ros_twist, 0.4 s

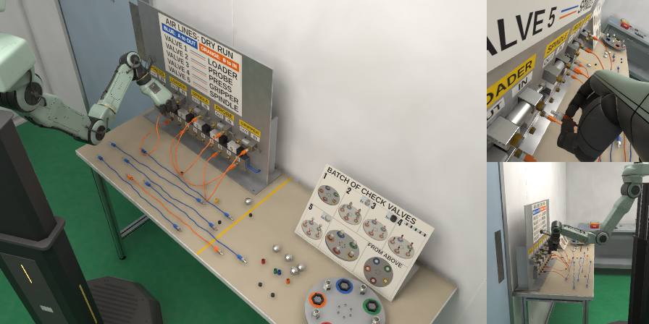R 649 -190 190, 23 -4 -97, -45 -89 -6, 0, tips 22 42 129, 24 67 131, 8 54 75, -13 52 67. Base. Camera -844 -903 1464, 69 18 -70, 25 -97 0

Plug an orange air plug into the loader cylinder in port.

twist: {linear: {x: 0.002, y: 0.000, z: 0.000}, angular: {x: 0.00, y: 0.00, z: 0.00}}
gripper: {position: 0.000}
thumb: {thumb_x: -0.001, thumb_y: -0.006, thumb_z: 0.005}
index: {index_x: -0.001, index_y: 0.005, index_z: 0.004}
middle: {middle_x: 0.000, middle_y: -0.001, middle_z: 0.000}
ring: {ring_x: 0.000, ring_y: 0.000, ring_z: 0.003}
cmd_vel: {linear: {x: 0.000, y: 0.000}, angular: {z: 0.000}}
